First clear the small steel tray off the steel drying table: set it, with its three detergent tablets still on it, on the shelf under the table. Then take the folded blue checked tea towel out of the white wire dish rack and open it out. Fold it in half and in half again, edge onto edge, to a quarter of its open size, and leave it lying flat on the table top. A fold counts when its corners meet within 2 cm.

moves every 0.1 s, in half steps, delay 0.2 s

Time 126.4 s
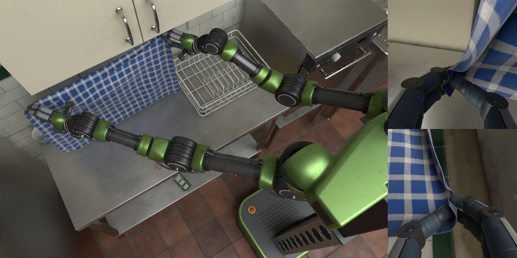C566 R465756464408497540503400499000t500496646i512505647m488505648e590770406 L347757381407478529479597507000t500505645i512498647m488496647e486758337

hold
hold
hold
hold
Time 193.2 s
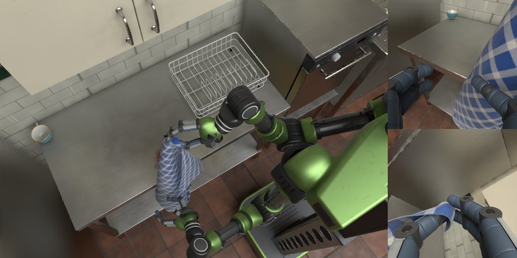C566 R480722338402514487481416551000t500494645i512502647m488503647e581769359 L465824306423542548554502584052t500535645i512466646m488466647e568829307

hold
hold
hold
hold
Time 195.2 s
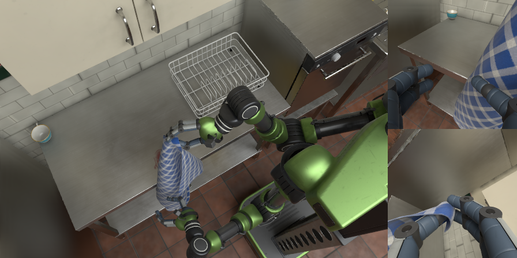C566 R480722338402514487481416551000t500494645i512502647m488503647e581769359 L465824306423542548554502584052t500535645i512466646m488466647e568829307

hold
hold
hold
hold
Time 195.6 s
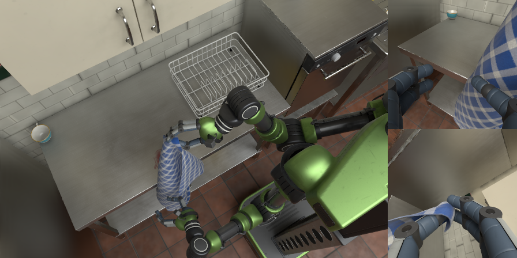C566 R480722338402514487481416551000t500494645i512502647m488503647e581769359 L465824306423542548554502584052t500535645i512466646m488466647e568829307

hold
hold
hold
hold
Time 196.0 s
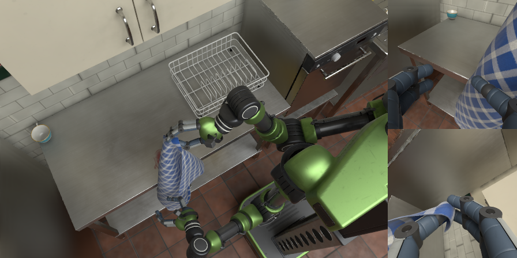C566 R480722338402514487481416551000t500494645i512502647m488503647e581769359 L465824306423542548554502584052t500535645i512466646m488466647e568829307

hold
hold
hold
hold
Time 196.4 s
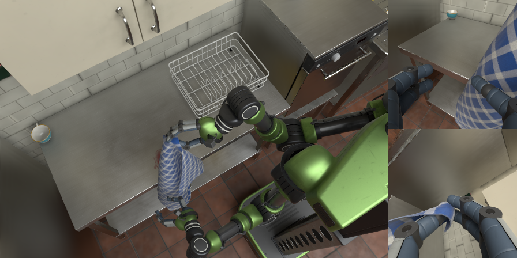C566 R480722338402514487481416551000t500494645i512502647m488503647e581769359 L465824306423542548554502584052t500535645i512466646m488466647e568829307

hold
hold
hold
hold
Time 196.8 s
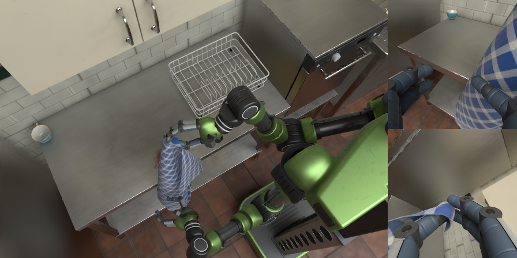C566 R480722338402514487481416551000t500494645i512502647m488503647e581769359 L465824306423542548554502584052t500535645i512466646m488466647e568829307

hold
R508490506501486501500
R514482511500472503500
R521470521499460504500
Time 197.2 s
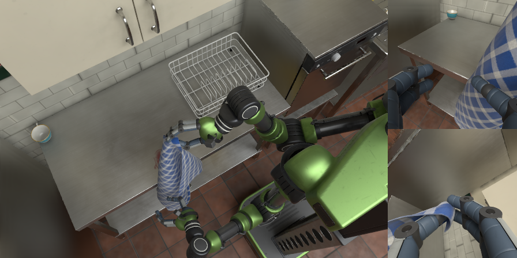C566 R480722338402514487481416551000t500494645i512502647m488503647e581769359 L465824306423542548554502584052t500535645i512466646m488466647e568829307

R525466526497458506500
R528460529497458508500
R527460527498458510500
R526458530498460510500
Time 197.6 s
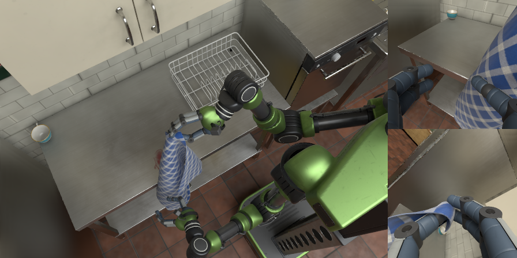C566 R483717341407512466473416547000t500494645i512502647m488503647e580767366 L465824306423542548554503584052t500535645i512466646m488466647e568829307

R522458534498462510500
R518462538497466508500
R509468544497472508500
R501474550496478507500
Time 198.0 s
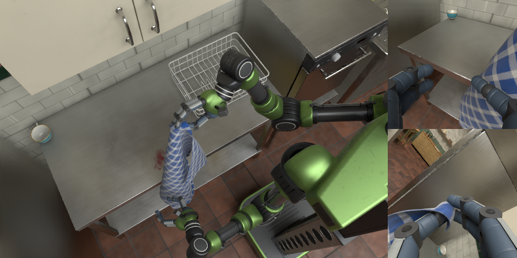C566 R486711346416506446467415541000t500494645i512502647m488503647e579762376 L465824306423542548554502584052t500535645i512466646m488466647e568829307

R492476555496482504500 L503494503501502501500
R484480561494486503500 L507480518507506507500
R481482563 L512460536513512513500
R478486566497494500500 L518442555517518520500
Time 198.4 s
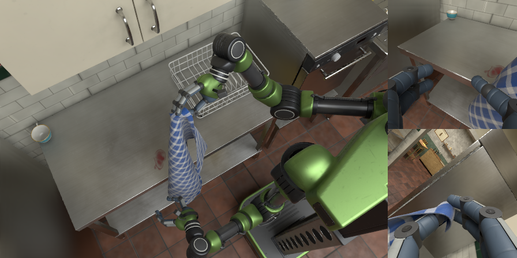C566 R486706354424502435465415538000t500494645i512502647m488503647e578755385 L465824306423542549555502584052t500535645i512466646m488466647e568829307

R477486565 L522430568518520524500
R477486565 L530428577518524524500
R477486565 L537434581518524524500
R477486565500502500500 L547446583517528520500
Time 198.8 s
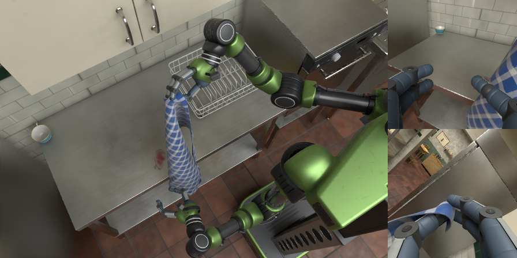C566 R481704365427501432463415538000t500494645i512502647m488503647e578746392 L467814316425529559562501578052t500535645i512466646m488466647e569829308

R478486563500504500500 L557456584518528516500
R479488559 L563464584517530512500
R482488551503504500500 L567468583517528512500
R490492535 L561474574514526509500
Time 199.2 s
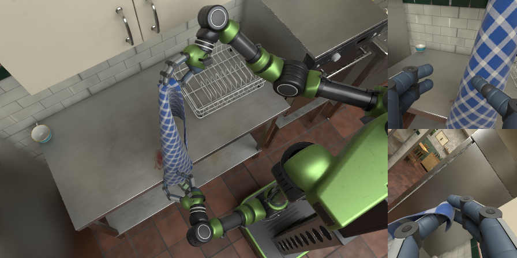C566 R476702377426501433463415539000t500494645i512502647m488503647e579736397 L475805330433514572573502568052t500535645i512466646m488466647e572829310

L552478561513522507500
L533486537
L517492517506508503500
hold
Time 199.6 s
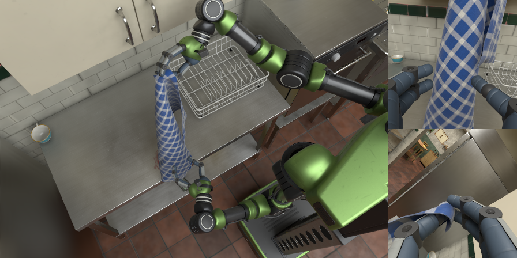C566 R474701383425502433464415538000t500494645i512502647m488503647e581726400 L485801343443505582582500557052t500535645i512466646m488466647e578829312

L503498500
L503498500500500500500
hold
L504498499
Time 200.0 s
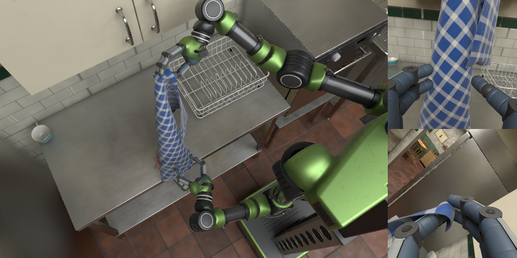C566 R474701382425502434464415538000t500494645i512502647m488503647e581726400 L486800344445503583583500555052t500535645i512466646m488466647e579829312

hold
R509496497 L506498497
hold
hold
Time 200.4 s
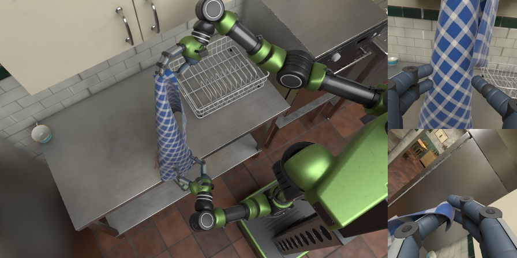C566 R474701382425502434464415538000t500494645i512502647m488503647e581726400 L486800345445503583583500555052t500535645i512466646m488466647e579829312

R507498499
hold
hold
hold
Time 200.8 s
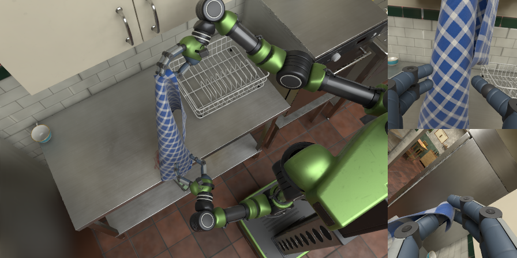C566 R474701382425502434464415538000t500494645i512502647m488503647e581727400 L486800344445504583583500555052t500535645i512466646m488466647e579829313

hold
hold
hold
hold
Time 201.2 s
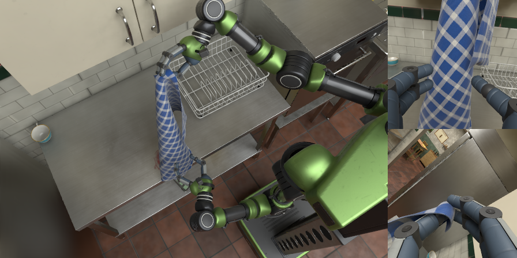C566 R474701382425502434464415538000t500494645i512502647m488503647e581727400 L486800344445504583583500555052t500535645i512466646m488466647e579829313

hold
hold
hold
hold
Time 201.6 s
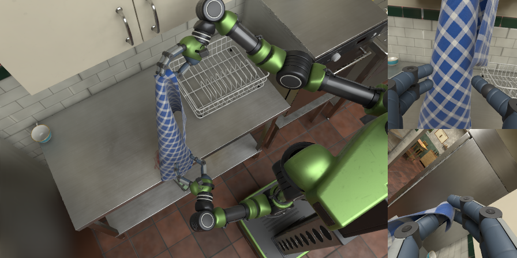C566 R474701382425502434464415538000t500494645i512502647m488503647e581727400 L486800344445504583583500555052t500535645i512466646m488466647e579829313

hold
hold
hold
hold
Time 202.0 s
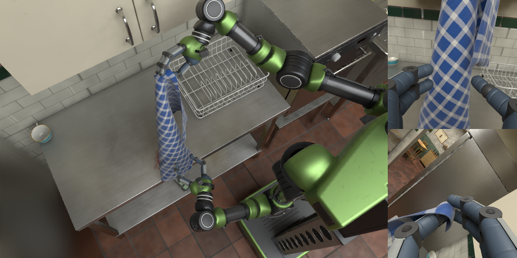C566 R474701382425502434464415538000t500494645i512502647m488503647e581727400 L486800344445504583583500555052t500535645i512466646m488466647e579829313

hold
hold
hold
hold
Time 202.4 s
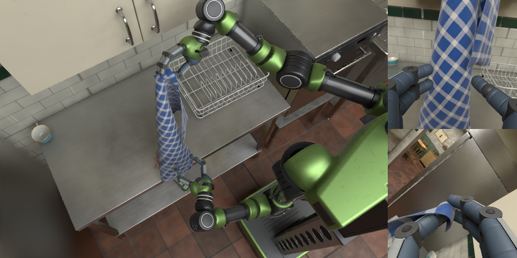C566 R474701382425502434464415538000t500494645i512502647m488503647e581727400 L486800344445504583583500555052t500535645i512466646m488466647e579829313

hold
hold
hold
hold
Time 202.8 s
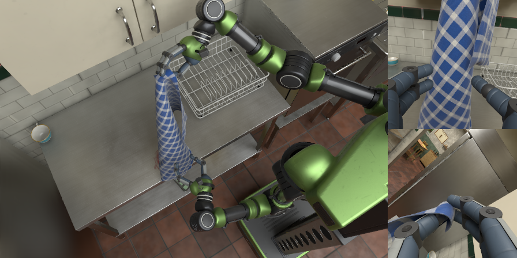C566 R474701382425502434464415538000t500494645i512502647m488503647e581727400 L486800344445504583583500555052t500535645i512466646m488466647e579829313

hold
hold
hold
hold
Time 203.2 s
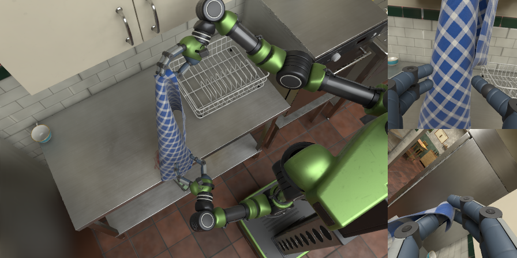C566 R474701382425502434464415538000t500494645i512502647m488503647e581727400 L486800344445504583583500555052t500535645i512466646m488466647e579829313

hold
hold
hold
hold
